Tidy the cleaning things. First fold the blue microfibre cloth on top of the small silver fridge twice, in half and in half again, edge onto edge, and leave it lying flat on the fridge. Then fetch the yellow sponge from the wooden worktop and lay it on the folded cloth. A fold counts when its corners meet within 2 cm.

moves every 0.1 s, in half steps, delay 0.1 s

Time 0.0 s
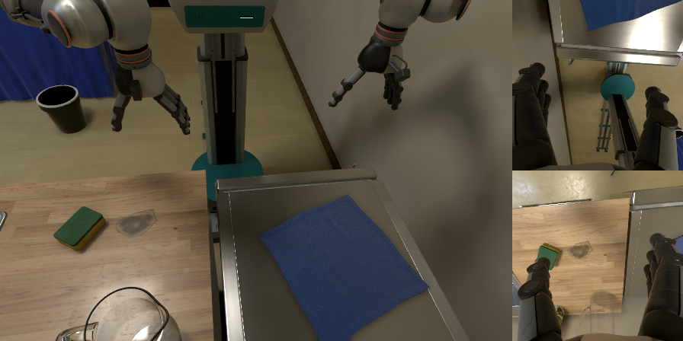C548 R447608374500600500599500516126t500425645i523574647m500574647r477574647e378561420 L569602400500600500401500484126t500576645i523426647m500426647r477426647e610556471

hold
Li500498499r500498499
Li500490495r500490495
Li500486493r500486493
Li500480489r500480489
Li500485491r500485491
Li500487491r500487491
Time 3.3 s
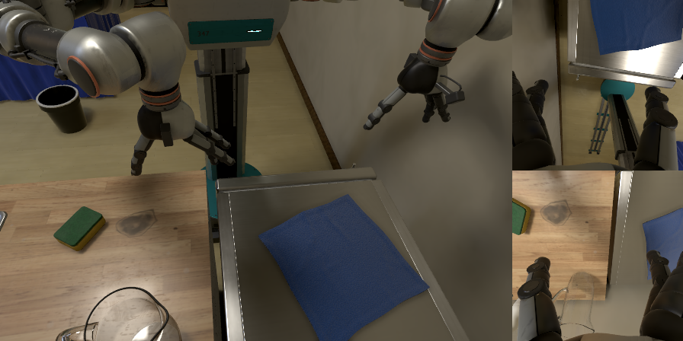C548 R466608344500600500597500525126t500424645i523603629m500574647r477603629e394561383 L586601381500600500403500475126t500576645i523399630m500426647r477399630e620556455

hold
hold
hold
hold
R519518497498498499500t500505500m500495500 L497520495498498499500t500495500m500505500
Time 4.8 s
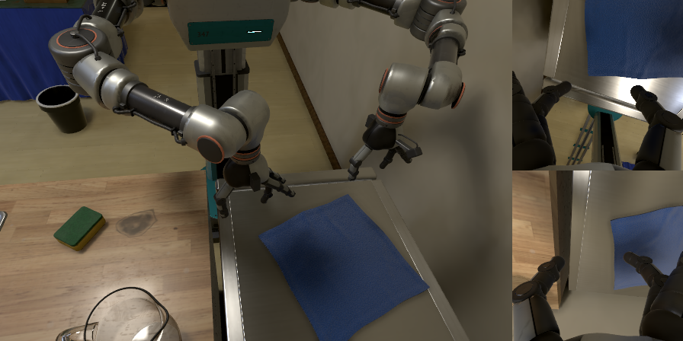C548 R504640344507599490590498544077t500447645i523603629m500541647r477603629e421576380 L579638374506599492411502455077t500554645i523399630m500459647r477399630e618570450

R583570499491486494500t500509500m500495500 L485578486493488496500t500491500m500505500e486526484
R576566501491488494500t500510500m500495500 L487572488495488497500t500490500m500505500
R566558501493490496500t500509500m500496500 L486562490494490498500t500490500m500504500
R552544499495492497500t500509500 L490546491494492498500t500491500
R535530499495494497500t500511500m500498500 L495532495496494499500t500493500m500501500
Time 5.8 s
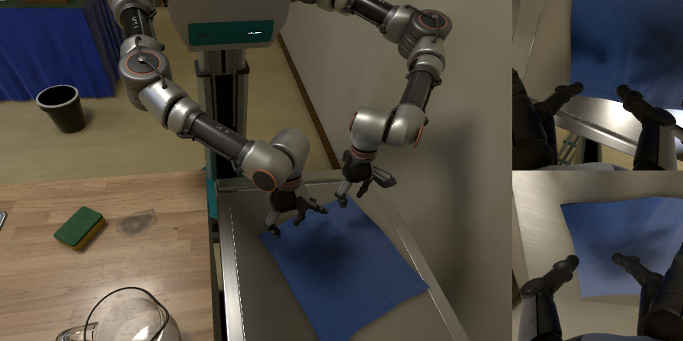C548 R528661344513598484583498556044t500466645i523602630m500527646r477602630e446589387 L575661370511598487417502444044t500535645i523400631m500472646r477400631e612581444

R501520498i500501499r500501499 L502518501i500497497r500497497
R501536498498500499500 L502534499501500498500i500496497r500496497
R501548496 L503548497
R501554496498500499500i500502498r500502498 L501556496i500498498r500498498
R502550499 L502548499
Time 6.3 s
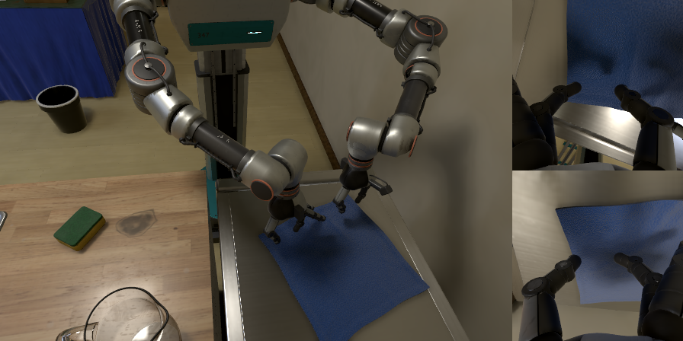C548 R528669344513598483583498556044t500468645i523601631m500530646r477601631e447593388 L575669369512598487417502444044t500532645i523397629m500470646r477397629e611584443

R502538501 L502538501
R499528502 L500528500
R499518502 L498520501
R500510500
L501506502
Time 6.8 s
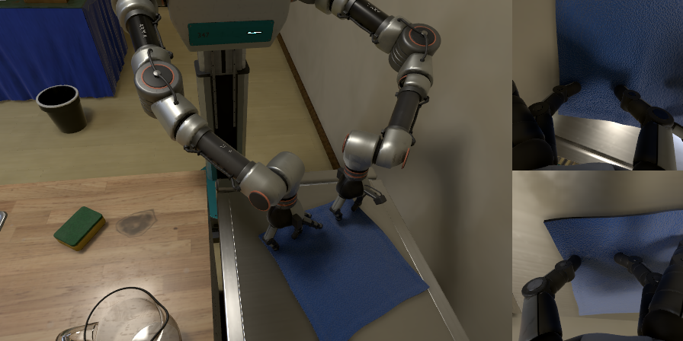C548 R529677344514598482583499556044t500469645i523601631m500530646r477601631e450598390 L575677369512598486417502444043t500531645i523397629m500470646r477397629e609589443

L502506501
hold
R498506499
R494506507501502498500 L497506503502502501500
R488504513501504498500t500499500 L492504506502506501500t500501501
R483504516502504501500 L487504509501506498500
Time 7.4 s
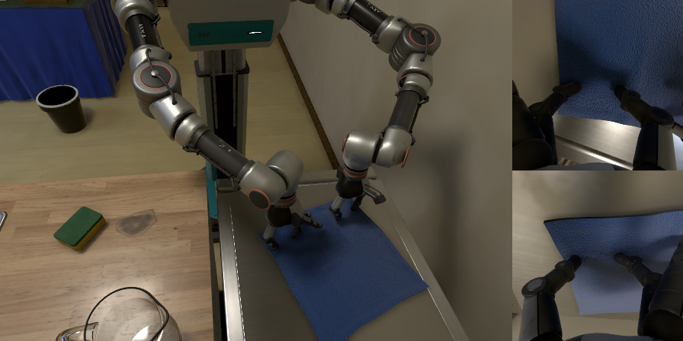C548 R528677345514597482584499555043t500469645i523601631m500530646r477601631e449598390 L575677370511598486416501445043t500531644i523397629m500470646r477397629e609589443

R481504516502506501500m500501501 L487504509501506498500
R480504520502506501500 L487504509502506499500
R478504521502508501500 L487504511502506501500
R476504523502508501500 L484506512502508501500
R475504525500508500500 L482504512502508499500t500502501
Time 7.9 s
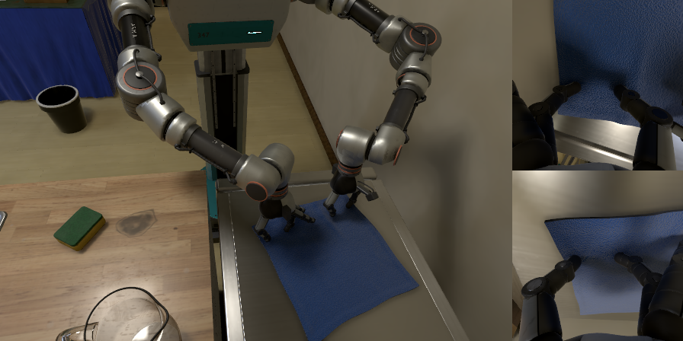C548 R523677350512597481587499550044t500469645i523601631m500530647r477601631e441597387 L571677372510598485413501450043t500531645i523397629m500470646r477397629e610589443

R472504528500510500500t500498501 L478504515501510498500
R469504531502510501500 L478506515500510500500
R466504535502510501500 L475506516502512501500m500499500
R463504538502512501500e460492494 L473504518502512499500
R460506541502514501500e462492494 L470504519502514499500t500503500
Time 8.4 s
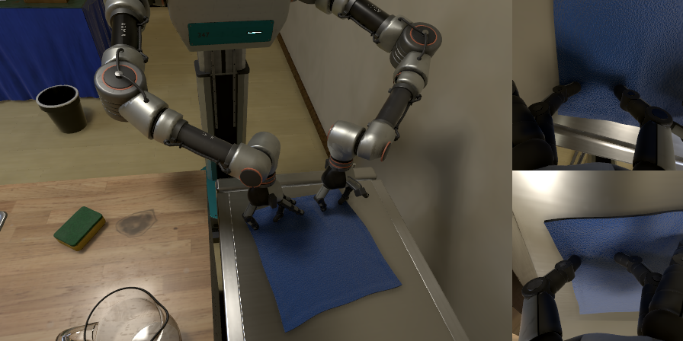C548 R515677359511597480591498542044t500468645i523601631m500530647r477601631e431596385 L565677376509598484409501459043t500531645i523397629m500470646r477397629e610589444

R460506541502514501500m500501500 L468506521502514499500
R466504535502512501500 L473506516501512498500
R477504525502508501500 L482504512500508500500
R488506513502504501500 L492504506502504501500m500501500
L498504501
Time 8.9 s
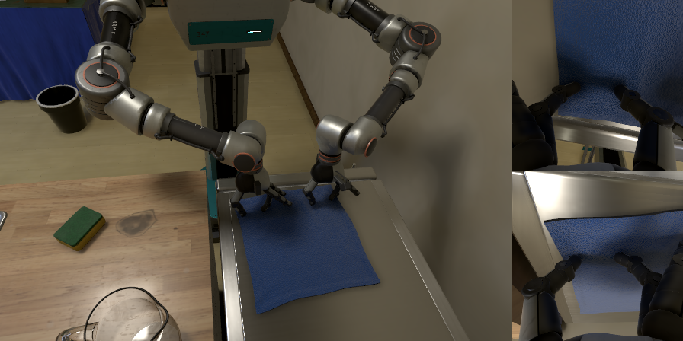C548 R507677367509597479594498533044t500469645i523601631m500530647r477601631e423595384 L558677380507598483405502468044t500532645i523397629m500470646r477397629e609589443

hold
Rm500500499
R498500499t500496500m500503499 L500500500t500505501m500497501
R498480499t500494501m500504500 L500478500t500506501
R499456498502498501500t500494500 L501456498500498500500m500496501
R499446487500482500500t500498500m500501500 L505446489501482502500t500502500m500498500
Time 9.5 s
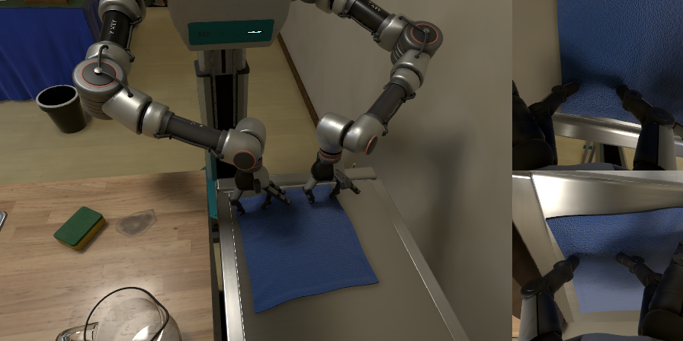C548 R506674368509597480595498533050t500465645i523601631m500533646r477601631e422594383 L558674380507598484405502468050t500535645i523397629m500468647r477397629e610588443

R498450477500464500500 L511450480505464505500t500499499m500500499
R498466467502454501500t500502500 L515466473506454508500
R497484462502448501500 L519484468506448510500
R498492460502444501500 L519492466506446510500t500499500
R498494460501444502500 L519496468506444510500
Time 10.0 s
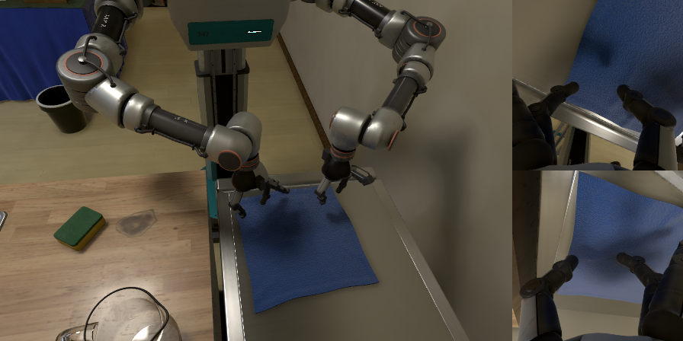C548 R506664360515598485575498566050t500465645i523601631m500533646r477601631e418588382 L562664373505599491425498434050t500535645i523397629m500467646r477397629e609584442

R497496462499446502500 L520496470506444510500
R499498463500446500500 L518496470504446509500
R497500462500444500500 L519496468504446507500
R497500462500444500500 L521500468506446508500
R500498461500444500500 L518500470506446510500
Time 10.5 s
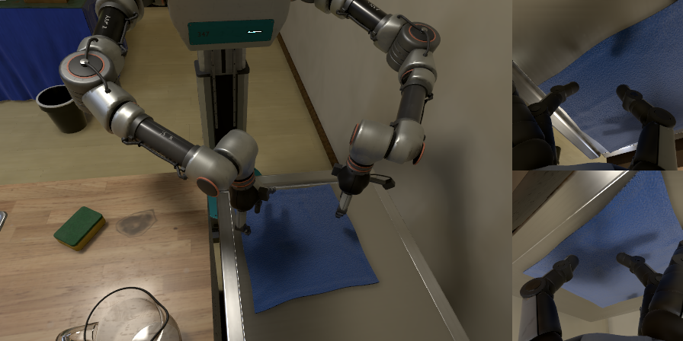C548 R505664349519598496530498595050t500465645i523601631m500533646r477601631e418590382 L567663365499600498470498405049t500535645i523397629m500467646r477397629e606587439

R499500463499444502500 L520500470504446509500
R499500465499448502500 L520500472504450507500
R500500469500454500500 L517500475504456507500
R500500477500466500500 L511500480501466504500
R500500485500478500500 L505500487501476504500
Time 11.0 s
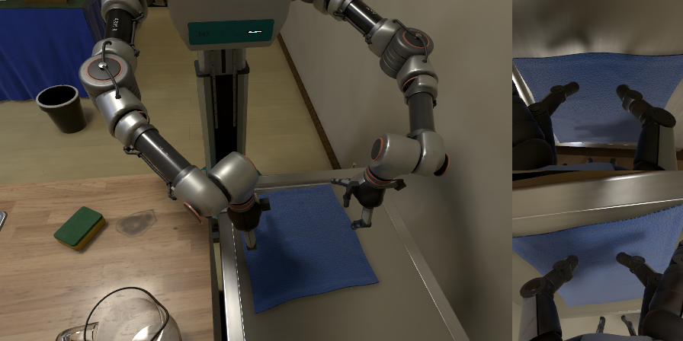C548 R505663340518598506482497598050t500465645i523601631m500533646r477601631e427591383 L572663357491600500517502402049t500535645i523397629m500467646r477397629e601589435

R500500492498488499500 L503500495
L502500499500498500500
hold
hold
R504524501500498500500 L505524503498498499500
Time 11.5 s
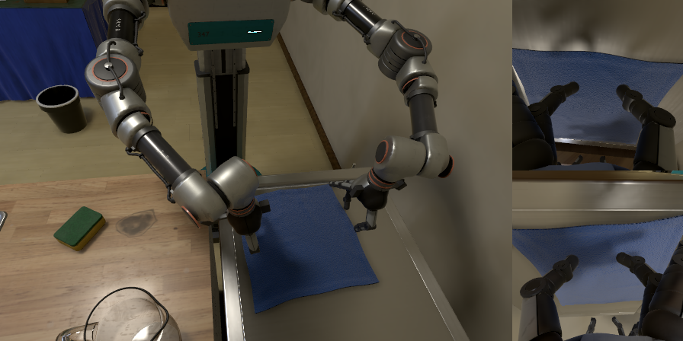C548 R505663338518598507475497597050t500465645i523601631m500533646r477601631e430591383 L573663356490599500525503403049t500535645i523397629m500467646r477397629e600589435

R508546502 L511548507
R508556502 L509558506
R502552501498500499500 L503554503
R499542502 L500542500
R498528499 L498526499
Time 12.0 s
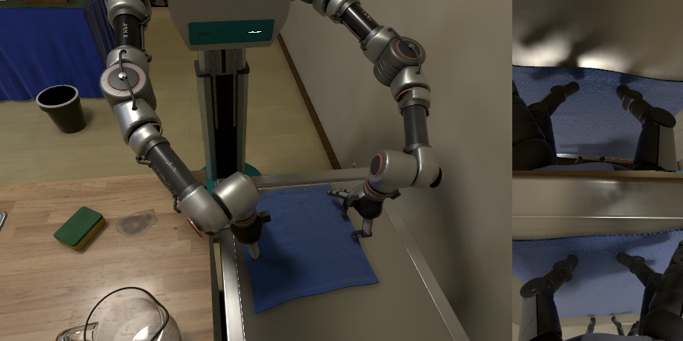C548 R507675339518598507474498596050t500465645i523601631m500533646r477601631e434597386 L575676357490599500526502403049t500535645i523397629m500467646r477397629e599595436

R498514499 L498512499
hold
Rm500500501 L500506500500500500500
Rm500501501
hold
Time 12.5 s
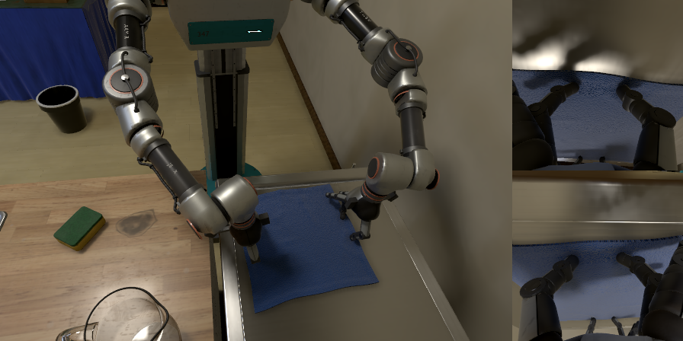C548 R507677339519598506474499596050t500465645i523601631m500533646r477601631e435599387 L574677357490599498526501403049t500534645i523397629m500468646r477397629e598597436

Lm500499501
R500506500 L500508500
Rt500503500i500502498m500497500r500502498 Lt500498500m500502500
R500508500t500505500m500495500 Lt500495500m500505500
hold
Rt500505500m500495500
Rt500505500m500495500 L501510498t500495500m500505500
Rt500505500m500495500 Lt500495500
Rt500505500m500495500 Lm500504500
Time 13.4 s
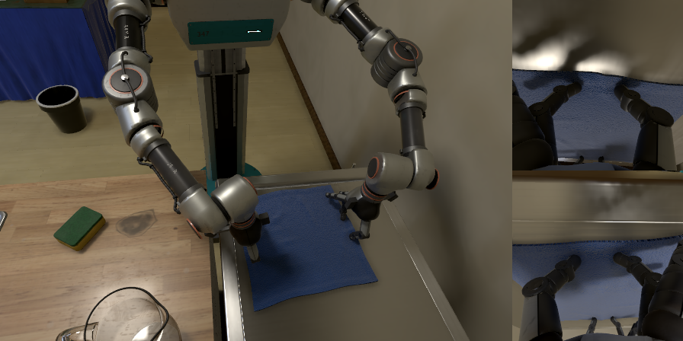C548 R507677339519598506474499596042t500469645i523600631m500528647r477600631e435599387 L574677357490599498526501403042t500531645i523397629m500471646r477397629e598597436

R501506498t500506500m500495500 L500508500t500495500m500504500
Rm500495500 Lm500504500
R500508500t500506500m500495500 Lt500495500m500504500
Rt500505500m500495500 Lm500504500
Rt500505500m500495500 Lt500496500m500504500
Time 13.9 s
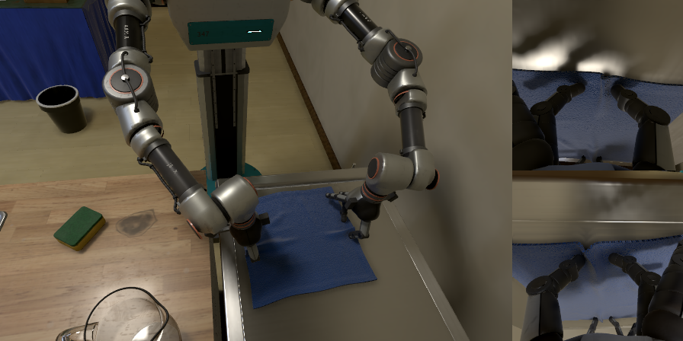C548 R507677339519598506474499596030t500474645i523600631m500522646r477600631e435599386 L574677357490599498526501403032t500526645i523397629m500476646r477397629e598597436

Rt500505500m500495500 Lt500496500m500504500
Rt500505500m500496500 Lt500496500
R501506498t500505500m500496500 L499510502t500496501m500504501
Rt500505500m500496500 Lt500496501
Rt500505500m500496500 L500508500t500496500m500504500
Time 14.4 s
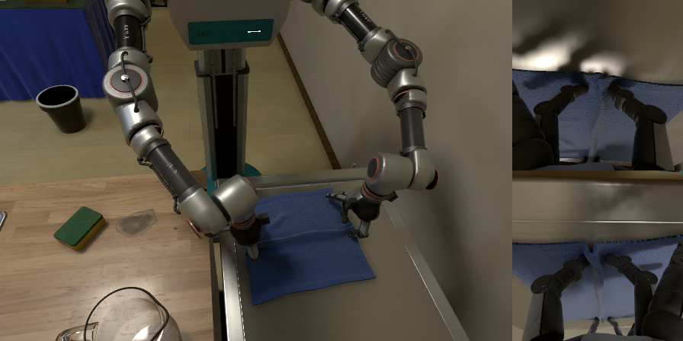C548 R507677339519598506474499596018t500481645i523600631m500516646r477600631e435599387 L574677357490599498526501403023t500522645i523397629m500481646r477397629e598597436

R500508500t500505500m500496500 Lt500495500m500505500
Rt500505500m500496500 Lt500495500m500505500
Rt500504500m500496500 Lt500495500
Rt500504500m500496500 Lt500495500m500504500
Rt500504500m500496500 L500510500t500495500m500505500
